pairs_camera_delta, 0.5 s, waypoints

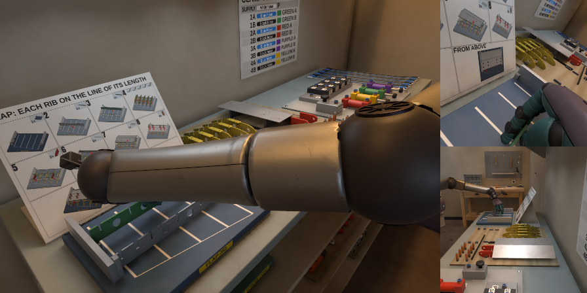R -155 121 637, -9 73 68, 36 -61 71, 0, tips -4 53 116, 20 37 120, 7 52 125, -10 43 55, -22 42 51. Base. Camera 444, -7 -89 -46

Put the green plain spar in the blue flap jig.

position x=+1 y=+10 z=+4 rotation rx=+0.0 ry=+0.0 rz=-0.1 thumb thumb_x=+21 thumb_y=+16 thumb_z=-6 index index_x=+0 index_y=+0 index_z=-1 middle middle_x=-2 middle_y=-15 middle_z=-9 ring ring_x=+0 ring_y=+0 ring_z=+0 little little_x=+1 little_y=-1 little_z=+1 | base forward=+0 left=+0 turn_left=+0.0
